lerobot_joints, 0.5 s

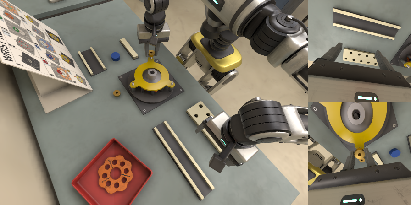R joints 99 21 -95 120 -84 84 -156, 310 -22 102, 0 0 -100, 97 -26 0, 29. L joints 86 91 -77 120 -86 98 -145, 324 400 132, 0 0 -100, 12 -99 0, 99. Torso joints 365. Base. Camera 547 384 566, -27 -37 -89, -89 45 8
{"right_j1.pos": 98.5, "right_j2.pos": 20.5, "right_j3.pos": -95.3, "right_j4.pos": 119.7, "right_j5.pos": -84.1, "right_j6.pos": 84.2, "right_j7.pos": -156.4, "right_grip.pos": 26, "left_j1.pos": 85.8, "left_j2.pos": 91.0, "left_j3.pos": -77.2, "left_j4.pos": 119.6, "left_j5.pos": -85.7, "left_j6.pos": 97.5, "left_j7.pos": -144.5, "left_grip.pos": 90, "t1.pos": 364.8, "forward.pos": 0.0, "left.pos": 0.0, "turn_left.pos": 0.0}

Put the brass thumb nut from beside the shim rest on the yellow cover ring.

{"right_j1.pos": 97.4, "right_j2.pos": 20.5, "right_j3.pos": -96.5, "right_j4.pos": 119.9, "right_j5.pos": -85.8, "right_j6.pos": 83.4, "right_j7.pos": -156.2, "right_grip.pos": 1, "left_j1.pos": 85.8, "left_j2.pos": 91.0, "left_j3.pos": -77.2, "left_j4.pos": 119.6, "left_j5.pos": -85.7, "left_j6.pos": 97.6, "left_j7.pos": -144.5, "left_grip.pos": 90, "t1.pos": 364.9, "forward.pos": -0.1, "left.pos": 0.0, "turn_left.pos": 0.0}
